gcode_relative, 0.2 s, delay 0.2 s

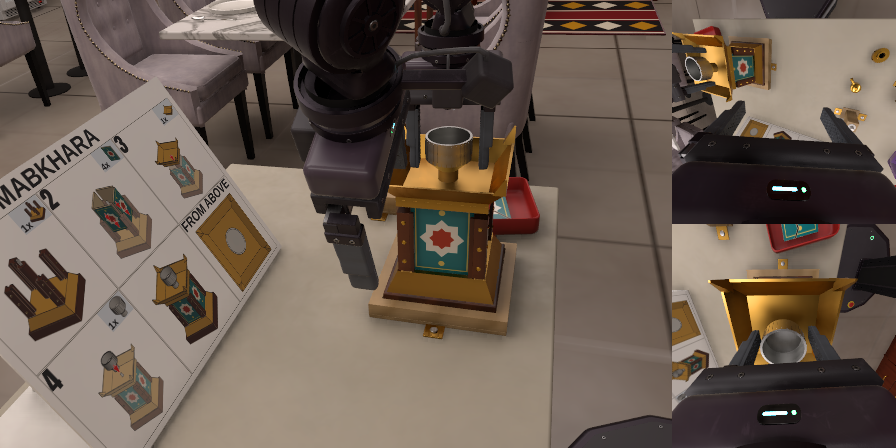R 418 76 952, -1 0 -100, -99 -11 0, 69. L 429 332 1025, 1 -41 -91, -2 91 -41, 110. Camera 297 763 1296, 31 -79 -53, -94 -32 -8

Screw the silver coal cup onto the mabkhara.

T1 G91 G1 X0.2 Y-0.5 Z-0.6 A0.0 B-0.2 C13.3 S68.6
